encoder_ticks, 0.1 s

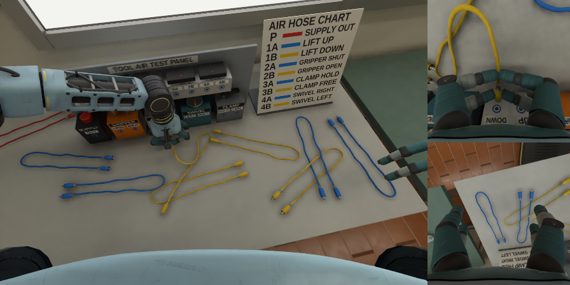R joints 116 113 -112 126 83 -98 -75, 302 -451 191, 0 0 -100, 0 100 0, 112, tips 19 -66 131, 19 66 131, -19 66 131, -19 -66 131. L joints 88 32 -118 93 84 -60 -15, 471 136 30, 3 0 -100, -20 98 0, 0, tips 19 7 108, 19 -7 107, -19 -12 108, -19 11 108. Torso joints 752. Base. Head 0 60. Camera 120 -2 616, 50 0 -86, 0 -100 0
3368,3332,776,3482,2997,938,1190,112,19,-66,131,19,66,131,-19,66,131,-19,-66,131,3050,2411,705,3109,3009,1361,1882,0,19,7,108,19,-7,107,-19,-12,108,-19,11,108,752,0,0,2048,2047,2726

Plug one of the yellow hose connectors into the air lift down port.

3368,3332,776,3482,2997,938,1190,112,19,-66,131,19,66,131,-19,66,131,-19,-66,131,3050,2408,707,3102,3012,1360,1877,0,19,0,102,19,5,97,-19,2,97,-19,-3,97,752,0,0,2048,2047,2726
